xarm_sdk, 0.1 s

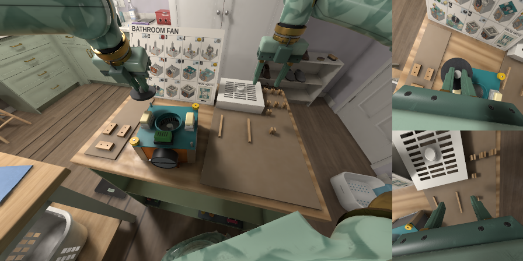R 508 -369 1034, 0 0 -100, -49 -87 0, 60. L 577 34 1045, 39 -14 -91, -35 -94 0, 17. Base. Head -17 50. Camera 184 -22 1266, 61 -19 -77, -29 -96 0
right.set_servo_cartesian([508.3, -369.0, 1033.5, -179.9, 0.0, -29.3])
right.set_gripper_position(464)
left.set_servo_cartesian([576.9, 33.8, 1044.8, -179.7, -24.2, -20.7])
left.set_gripper_position(128)
base.move(0.0, 0.0, 0.0)
head.move(-16.9, 50.1)

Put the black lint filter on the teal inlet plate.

right.set_servo_cartesian([508.4, -369.1, 1033.5, -179.9, -0.1, -29.3])
left.set_servo_cartesian([536.2, 10.9, 1045.2, -179.7, -24.2, -22.7])
left.set_gripper_position(83)
base.move(0.2, 0.0, 0.0)
